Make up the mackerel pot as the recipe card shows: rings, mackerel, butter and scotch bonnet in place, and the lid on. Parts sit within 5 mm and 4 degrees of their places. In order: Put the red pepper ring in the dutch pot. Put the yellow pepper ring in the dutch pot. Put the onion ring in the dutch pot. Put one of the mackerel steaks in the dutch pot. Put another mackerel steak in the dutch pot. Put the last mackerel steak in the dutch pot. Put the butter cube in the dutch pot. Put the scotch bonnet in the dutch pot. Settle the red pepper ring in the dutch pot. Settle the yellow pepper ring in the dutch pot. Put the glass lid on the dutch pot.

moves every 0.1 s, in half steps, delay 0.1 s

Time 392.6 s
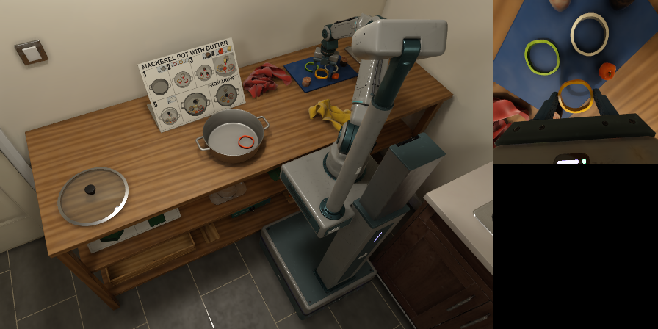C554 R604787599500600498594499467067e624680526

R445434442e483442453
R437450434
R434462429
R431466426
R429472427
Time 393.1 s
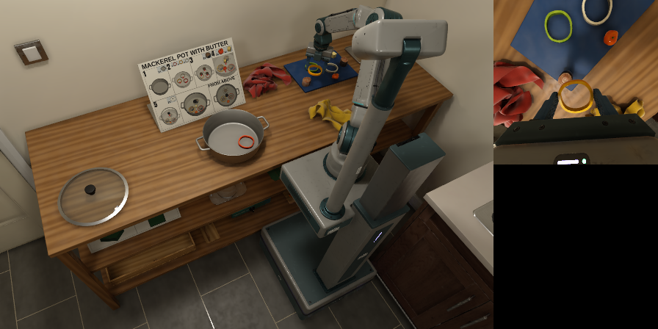C554 R590773584500600498594499467067e619668516

R428478430
R427482428
R426482426e474472462
R426484426
R425488427
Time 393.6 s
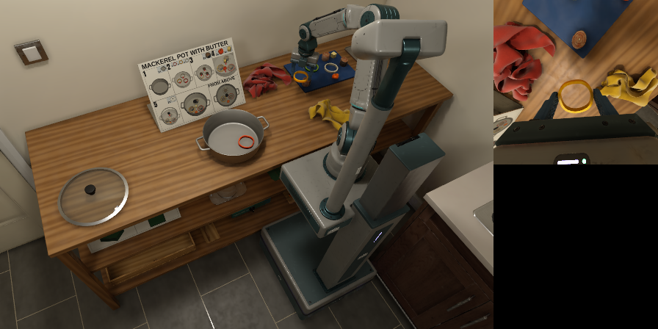C554 R568766562500600498594499467067e608657502

R425490427
R429492427
R431494426
R430494424e474490477
R425496422
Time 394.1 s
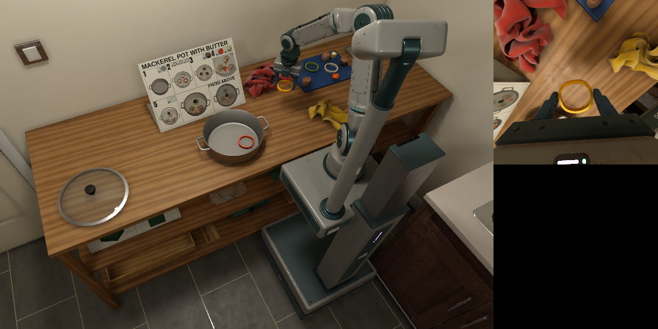C554 R551764545500600498594499467067e601653496

R425496422
R424494425
R425494427
R425496427
R422498426e464506499
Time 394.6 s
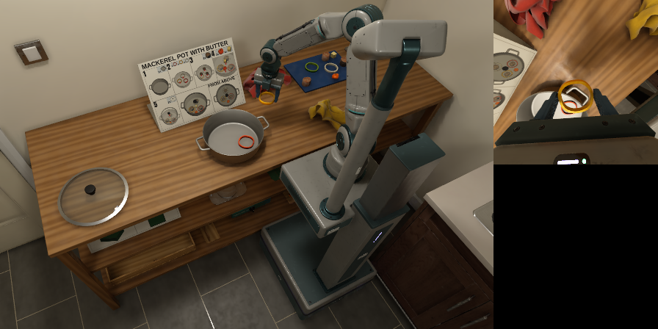C554 R528763523501600498594499467067e590652490

R424502425
R425504429
R425506429
R423508428
R424518429
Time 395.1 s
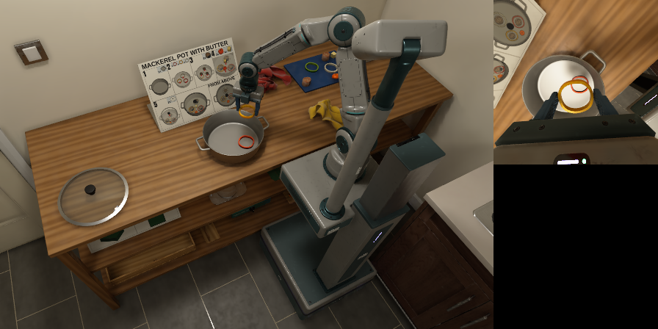C554 R510763505501600498594499467067e580654490

R429532436e436530509
R441554448
R453574460
R468590473
R483594486
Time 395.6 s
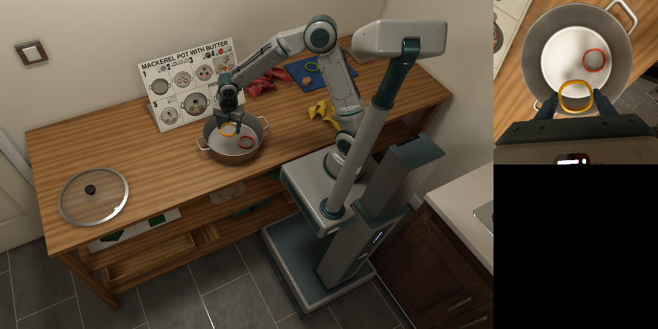C554 R492777489501600498594498467067e558666493

R495586494e455542516
R499572498
R500554500
R500538500501498502500
R502520499
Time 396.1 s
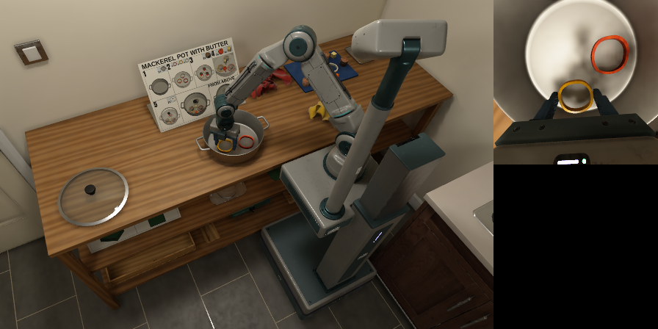C554 R490797487500600498594499467067e549675496

hold
hold
hold
R500500500500504500500
R499502498500510500500
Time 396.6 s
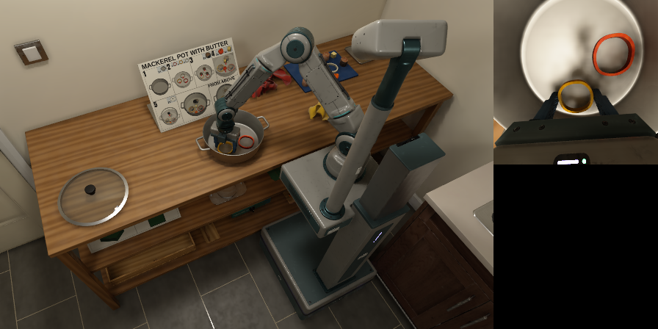C554 R490799487500600498595499468067e548675495

R499504498500512500500
R499504498500514500500
R499504498500512500500
R499504498
R500504500
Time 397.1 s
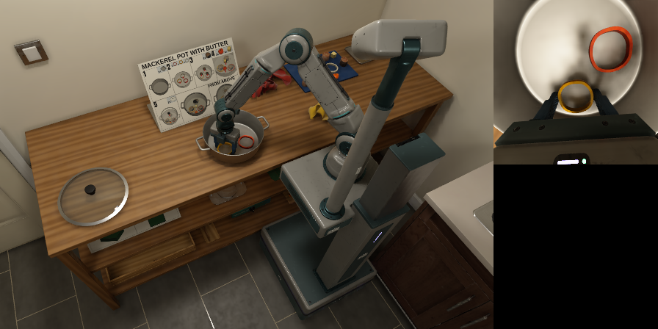C554 R490800487500600498591499458067e547675494

R500504500
R500506500
R500506500
R501506502
R500500500
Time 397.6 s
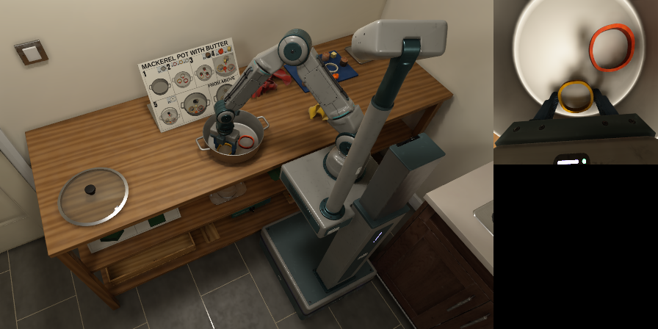C554 R490801487500600498591499458067e546676494

hold
hold
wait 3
R503500503
R506500504
hold
